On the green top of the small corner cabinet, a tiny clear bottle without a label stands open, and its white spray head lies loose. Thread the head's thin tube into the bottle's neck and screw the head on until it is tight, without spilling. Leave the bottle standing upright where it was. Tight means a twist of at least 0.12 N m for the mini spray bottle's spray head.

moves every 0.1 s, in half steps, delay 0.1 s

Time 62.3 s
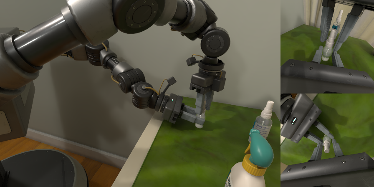C526 R553573377500600500576500565034e498493343 L555580376593524471470500404030e456541447

R500500500500500500500
R500500500500500500497
hold
hold
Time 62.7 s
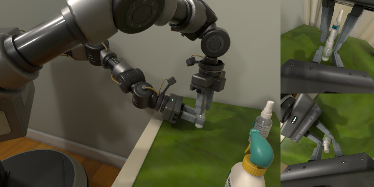C526 R553573377500600500576500565031e498493343 L555580376593524471470500404030e456541447

R500500500500500500497
hold
R500498500500500500497
hold
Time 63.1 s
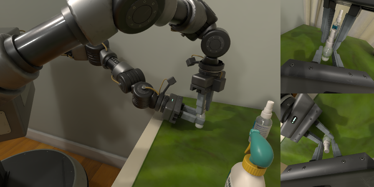C526 R553573377500600500576500565025e498493343 L555580376593524471470500404030e456541447

R500498500500500500497
hold
R500500500500500500497
hold
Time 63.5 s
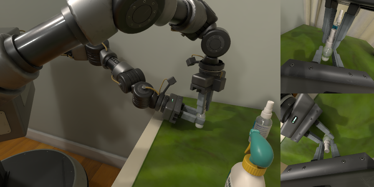C526 R553573377500600500576500565021e498493343 L555580376593524471471500404030e456541447

hold
hold
R500500500500500500497
hold
